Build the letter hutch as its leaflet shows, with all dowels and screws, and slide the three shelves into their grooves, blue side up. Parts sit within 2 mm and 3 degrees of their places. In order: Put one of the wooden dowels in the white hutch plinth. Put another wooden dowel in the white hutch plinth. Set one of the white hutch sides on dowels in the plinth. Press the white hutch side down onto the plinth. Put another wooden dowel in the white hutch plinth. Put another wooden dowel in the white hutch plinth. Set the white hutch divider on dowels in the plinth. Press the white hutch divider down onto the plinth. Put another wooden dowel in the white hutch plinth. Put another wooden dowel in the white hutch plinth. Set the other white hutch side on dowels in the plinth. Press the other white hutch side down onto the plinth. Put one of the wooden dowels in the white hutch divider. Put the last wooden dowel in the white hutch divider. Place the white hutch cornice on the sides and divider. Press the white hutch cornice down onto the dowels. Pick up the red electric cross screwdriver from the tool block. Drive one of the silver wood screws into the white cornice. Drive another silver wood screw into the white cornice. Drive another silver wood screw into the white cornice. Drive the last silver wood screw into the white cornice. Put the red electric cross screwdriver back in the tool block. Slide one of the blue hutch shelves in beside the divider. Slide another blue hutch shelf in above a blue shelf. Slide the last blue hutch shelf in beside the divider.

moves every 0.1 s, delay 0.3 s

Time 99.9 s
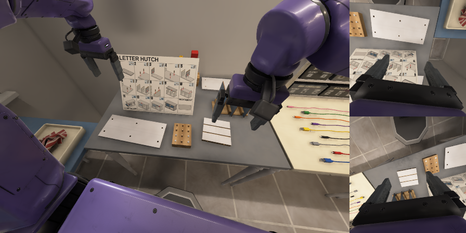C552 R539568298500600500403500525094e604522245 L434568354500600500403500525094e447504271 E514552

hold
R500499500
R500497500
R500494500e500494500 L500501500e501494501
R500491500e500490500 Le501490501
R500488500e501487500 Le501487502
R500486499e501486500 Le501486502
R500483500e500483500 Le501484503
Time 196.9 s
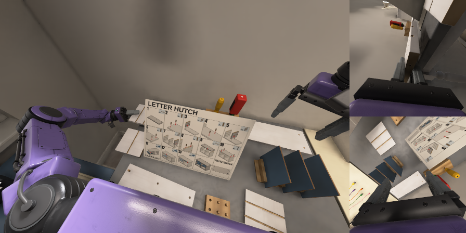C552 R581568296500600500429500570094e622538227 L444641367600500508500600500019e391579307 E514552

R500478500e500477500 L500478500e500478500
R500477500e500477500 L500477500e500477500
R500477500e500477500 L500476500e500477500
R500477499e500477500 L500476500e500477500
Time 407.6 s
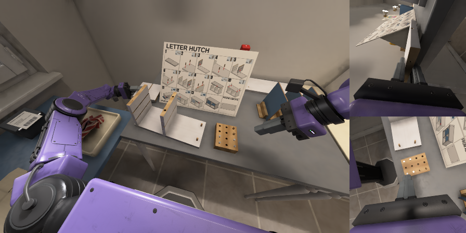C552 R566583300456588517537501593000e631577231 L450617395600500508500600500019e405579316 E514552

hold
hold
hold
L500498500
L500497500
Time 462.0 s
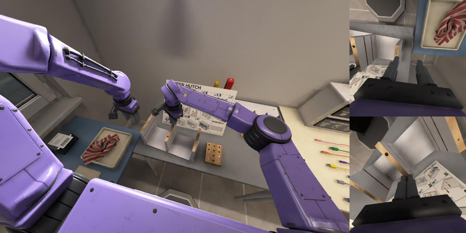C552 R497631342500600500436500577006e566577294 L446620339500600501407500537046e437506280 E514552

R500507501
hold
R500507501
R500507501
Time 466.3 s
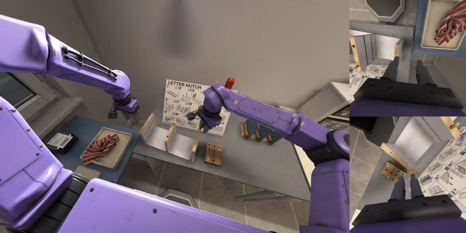C552 R536624326499600500451499587018e604574279 L446619339501600500407500537046e437506279 E514552

R526514489499515500500
R517520492499518500500
R513523495500519500500
R511525495500520499500
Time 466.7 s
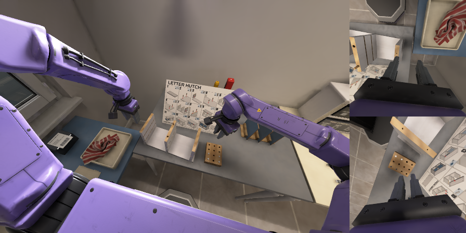C552 R552627319499600500464500593018e617577265 L446620339500600500407500537046e437506279 E514552

R511525495500520499500
R511525496500520500500
R510523497500520500500
R510523497500520500500
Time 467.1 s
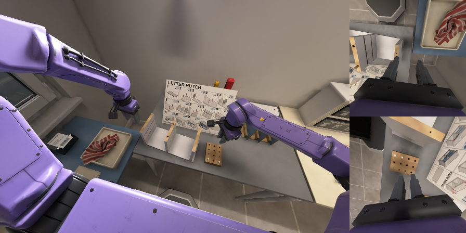C552 R557636317500600500489500599018e620581261 L446620339500600500407500537046e437506279 E514552

R510524496500520500500
R509528496500517500500
R507533496500513500500e501518491
R504539497500507500500e498520493
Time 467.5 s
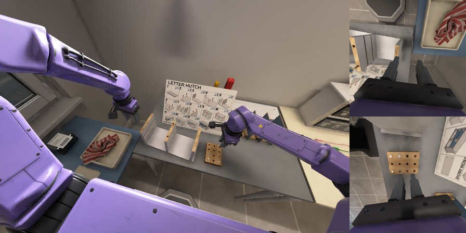C552 R561645316500600500515500599018e621586257 L446620339500600500407500537046e437506279 E514552

R502542499e496520496
R500535500
R500524500
R500511500501500500500
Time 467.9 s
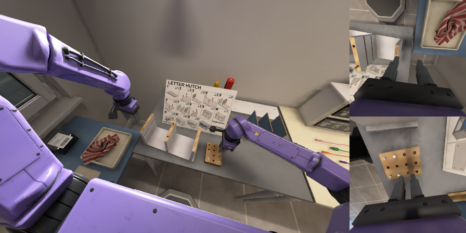C552 R563659315499600499526501596018e621593255 L446620339500600500407500537046e437506280 E514552

hold
hold
R499500500
hold
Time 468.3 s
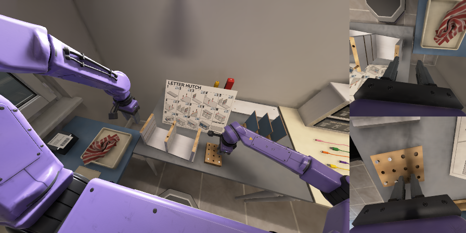C552 R563665315499600500526500596018e620596254 L446620339500600500407500537046e437506280 E514552

hold
hold
R500500500500500500482
hold
hold
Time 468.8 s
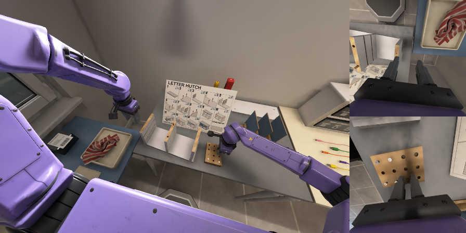C552 R563665315499600500526500596018e620596254 L446620339500600500407500537046e437506280 E514552

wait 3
R501493500
R501485500
R500472500
R498463499500499500500
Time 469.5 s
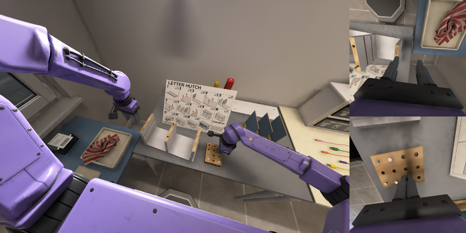C552 R563665315499600500526500596006e620595254 L446620339500600500407500537046e437506280 E514552

R496459501500493500500
R494462503499486500500
R493467505499482500500e498486510
R493470506500481500500e497488510
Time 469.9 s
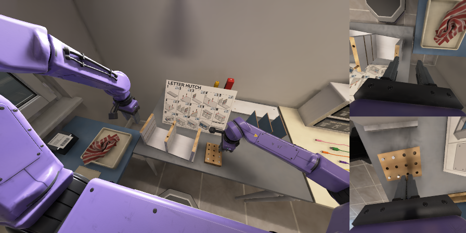C552 R562653315499600501524500597006e622590255 L446620339500600500407500537046e437506280 E514552

R493472507500480500500
R493472507500480500500
R493473506500480500500
R493473506500480500500
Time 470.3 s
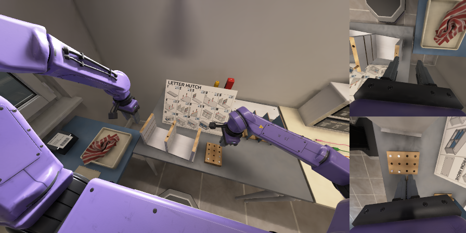C552 R560640317499600500500500600006e621584258 L446619339500600500407500537046e437506279 E514552

R492473506500480500500
R490474506500481500500
R483478505500483500500
R473483503500486500500
